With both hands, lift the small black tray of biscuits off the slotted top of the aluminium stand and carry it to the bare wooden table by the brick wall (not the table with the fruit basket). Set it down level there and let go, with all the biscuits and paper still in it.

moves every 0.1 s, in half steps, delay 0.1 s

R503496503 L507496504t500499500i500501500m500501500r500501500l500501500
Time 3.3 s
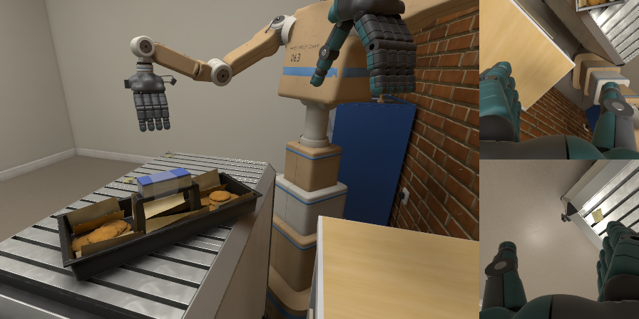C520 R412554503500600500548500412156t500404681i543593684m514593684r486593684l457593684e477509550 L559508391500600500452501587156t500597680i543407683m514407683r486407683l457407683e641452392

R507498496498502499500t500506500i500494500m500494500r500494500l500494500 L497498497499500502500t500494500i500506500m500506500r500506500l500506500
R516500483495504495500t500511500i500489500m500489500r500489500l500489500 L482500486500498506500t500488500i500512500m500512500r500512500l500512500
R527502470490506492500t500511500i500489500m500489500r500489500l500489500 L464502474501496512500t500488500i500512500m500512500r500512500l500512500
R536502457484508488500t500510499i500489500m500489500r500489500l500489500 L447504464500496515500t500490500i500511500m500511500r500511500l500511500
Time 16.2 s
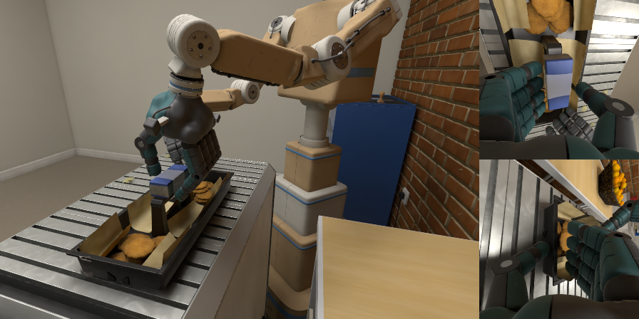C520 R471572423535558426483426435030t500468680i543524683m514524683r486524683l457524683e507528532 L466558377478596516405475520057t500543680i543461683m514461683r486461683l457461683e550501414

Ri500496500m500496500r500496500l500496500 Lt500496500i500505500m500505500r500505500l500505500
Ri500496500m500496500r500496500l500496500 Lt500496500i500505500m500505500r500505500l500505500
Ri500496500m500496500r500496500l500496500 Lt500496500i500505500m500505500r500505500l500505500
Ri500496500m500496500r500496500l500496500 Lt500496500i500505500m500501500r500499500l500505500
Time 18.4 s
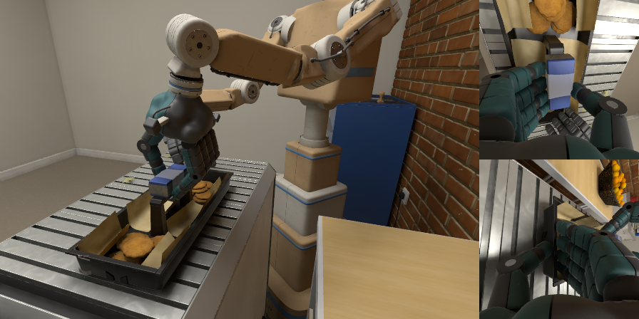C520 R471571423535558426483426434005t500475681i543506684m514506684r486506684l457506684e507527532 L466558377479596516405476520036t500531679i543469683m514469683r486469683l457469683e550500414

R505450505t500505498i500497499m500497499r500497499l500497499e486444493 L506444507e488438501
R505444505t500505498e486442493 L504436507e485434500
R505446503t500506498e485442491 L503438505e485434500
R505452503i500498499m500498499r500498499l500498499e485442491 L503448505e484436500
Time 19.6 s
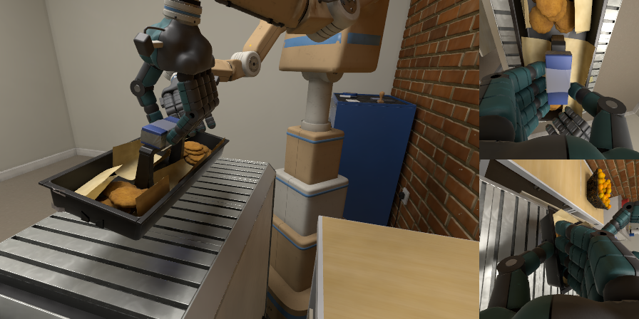C520 R471542423535558426483426434000t500478679i543504683m514504683r486504683l457504683e507499533 L466528377478596516405475521034t500529679i543469683m514469683r486469683l457469683e551472414

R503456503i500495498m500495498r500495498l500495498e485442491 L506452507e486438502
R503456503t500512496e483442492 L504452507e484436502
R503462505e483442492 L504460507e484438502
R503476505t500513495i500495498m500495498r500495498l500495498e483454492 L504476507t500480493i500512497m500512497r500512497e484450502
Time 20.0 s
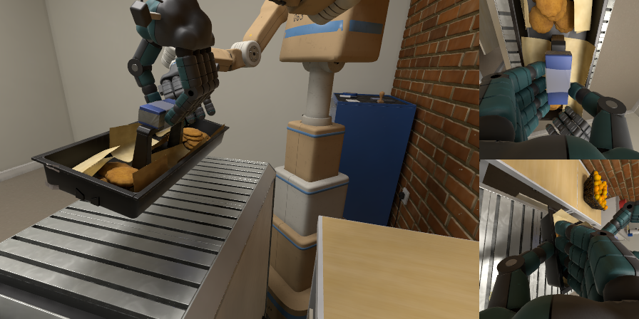C520 R471533423535558426483426434000t500478679i543503683m514503683r486503683l457503683e507490532 L466519377478596516405475520034t500529679i543469683m514469683r486469683l457469683e551463414

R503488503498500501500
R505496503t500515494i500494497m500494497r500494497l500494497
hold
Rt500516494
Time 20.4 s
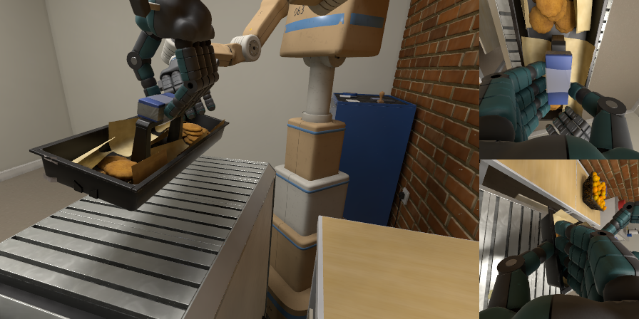C520 R471531423535558426483426434000t500478679i543503683m514503683r486503683l457503683e507486532 L466518377478596516405475521034t500529679i543469683m514469683r486469683l457469683e551460414

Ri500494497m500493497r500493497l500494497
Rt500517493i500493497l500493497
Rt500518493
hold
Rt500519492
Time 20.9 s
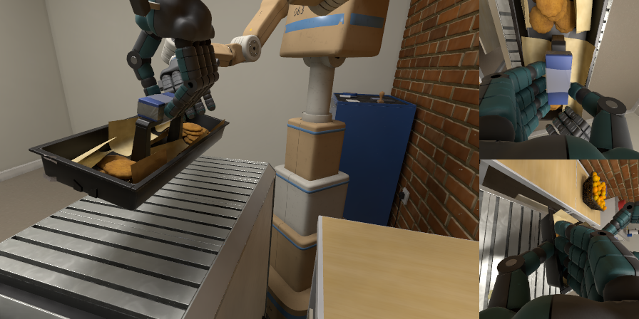C520 R471531423535558426483427434000t500478679i543503683m514503683r486503683l457503683e507486532 L466517377478596516405475521034t500529679i543469683m514469683r486469683l457469683e551460414

Ri500492496m500492496r500492496l500492496
R506496507t500520491 L508494508
R512500513496496499500t500521491 L516500514502496499500
R520508522493494498500 L526506522501492496500
R529516530490490494500 L539514531500490494500
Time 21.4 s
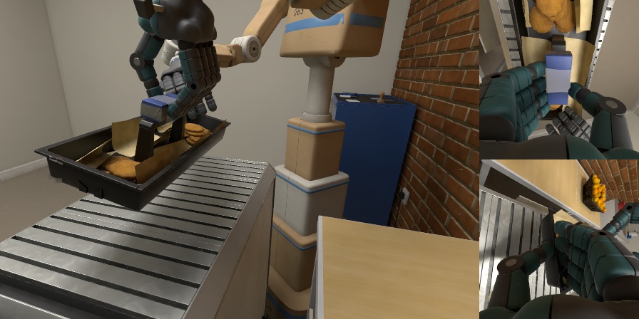C520 R472532424537557427484426435000t500478679i543503683m514503683r486503683l457503683e507487533 L468518378479596516405476519034t500529679i543469683m514469683r486469683l457470683e552462414

R537524538488486493500 L549524539500488492500
R543530547487484491500 L560532546501484489500
R550532549485484490500 L567536549503482487500
R552532548485484490500 L571538550505482486500
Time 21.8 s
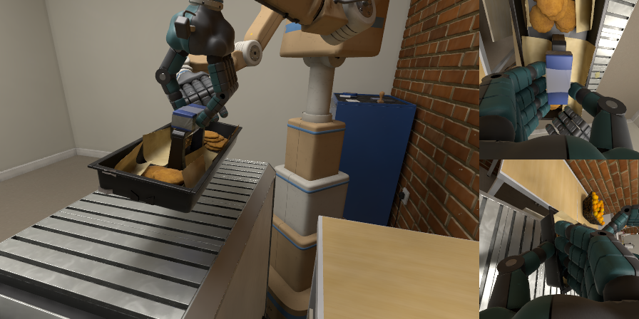C520 R480539433548550428487423438000t500478679i543503683m514503683r486503683l457503683e509490537 L479525386484598513402482510034t500529679i543469683m514470683r486469683l457470683e561475417

R552532548485484490500 L571540550505484486500
R552530546483484490500 L571540550505484488500
R552528546483486492500 L573538549506482490500
R552524546484488494500 L573536549506482492500
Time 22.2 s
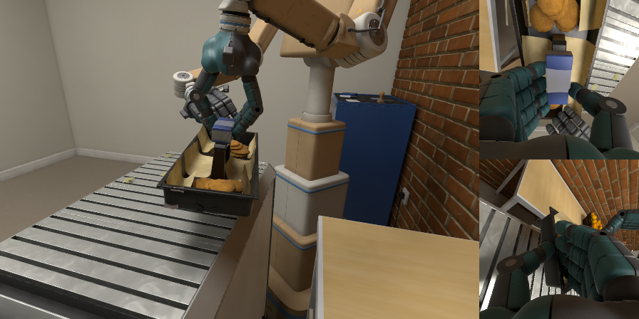C520 R491548443561540432488420442000t500478679i543504683m514504683r486504683l457504683e510493541 L495533396490599513401490499034t500529679i543470683m514470683r486469683l457470683e573488422

R553522546484488496500 L573534551506484492500
R555520543484488496500 L575534550507484494500
R555518543484490496500 L576532552505484495500
R555514543484492496500 L576530552505484495500
